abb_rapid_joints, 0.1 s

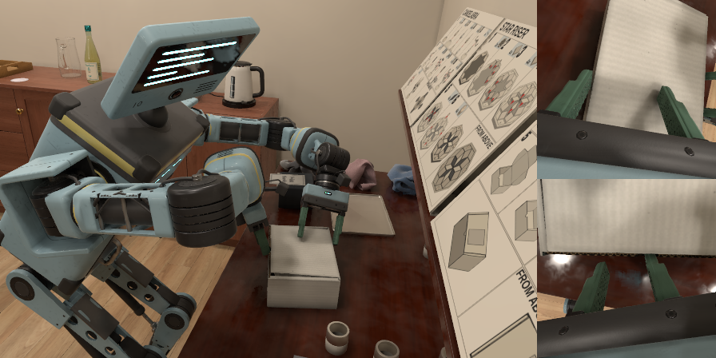R joints 141 19 -101 123 82 -79 78, 427 -25 79, 30 4 -95, 44 -89 10, 44. L joints 114 33 -77 93 -73 64 -21, 555 27 92, -3 -67 -74, -96 -18 20, 78. Torso joints 280. Base. Camera 609 -874 669, -18 88 -43, 98 22 4
T_ROB_R: MoveAbsJ [140.8,19.1,-100.7,123.2,82.2,-79.3,78.0], vmax, fine, tool0;
T_ROB_R: g_MoveTo 43.7;
T_ROB_L: MoveAbsJ [114.5,33.0,-76.7,92.5,-73.2,63.7,-21.2], vmax, fine, tool0;
T_ROB_L: g_MoveTo 78.2;
Set_torso [279.7];
Set_base [0.0,0.0,0.0];

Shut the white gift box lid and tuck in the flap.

T_ROB_R: MoveAbsJ [140.8,20.0,-100.5,123.9,81.6,-78.6,76.1], vmax, fine, tool0;
T_ROB_R: g_MoveTo 29.7;
T_ROB_L: MoveAbsJ [114.2,32.7,-77.1,92.5,-73.5,63.9,-22.0], vmax, fine, tool0;
T_ROB_L: g_MoveTo 77.7;
Set_base [-0.1,0.0,0.0];
